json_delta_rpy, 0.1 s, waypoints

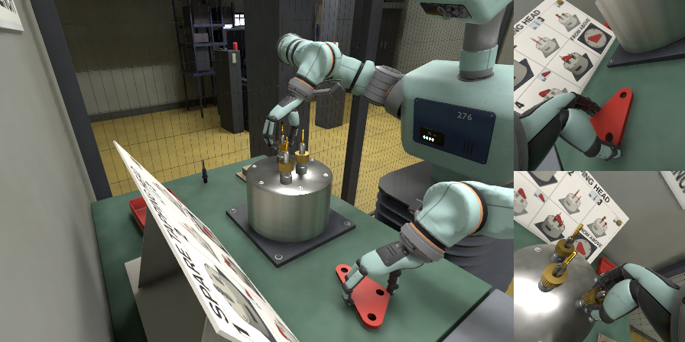R 518 -150 187, -2 1 -100, 99 -15 -2, 23, tips 13 21 104, 19 57 105, 3 57 106. L 527 160 16, -1 -3 -100, -94 34 0, 64, tips 13 -3 105, 18 -79 105, 2 -79 106. Base. Camera 848 386 429, -39 -81 -44, -89 45 -3

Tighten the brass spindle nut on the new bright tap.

{"right": {"position": {"x": -0.7, "y": -0.2, "z": 0.1}, "rotation": {"roll": -0.5, "pitch": -0.2, "yaw": -16.3}, "grip": 0.11, "thumb": {"thumb_x": 0.9, "thumb_y": 14.8, "thumb_z": -4.6}, "index": {"index_x": -1.0, "index_y": -10.2, "index_z": -2.8}, "middle": {"middle_x": 0.2, "middle_y": -7.7, "middle_z": -2.4}}, "left": {"position": {"x": 0.2, "y": -0.3, "z": 0.3}, "rotation": {"roll": -0.1, "pitch": -0.1, "yaw": 0.0}, "grip": 0.60, "thumb": {"thumb_x": 1.3, "thumb_y": -32.8, "thumb_z": -5.0}, "index": {"index_x": 0.3, "index_y": 21.5, "index_z": 0.0}, "middle": {"middle_x": 0.2, "middle_y": 11.1, "middle_z": -1.0}}, "base": {"forward": -0.2, "left": -0.2, "turn_left": 0.0}}
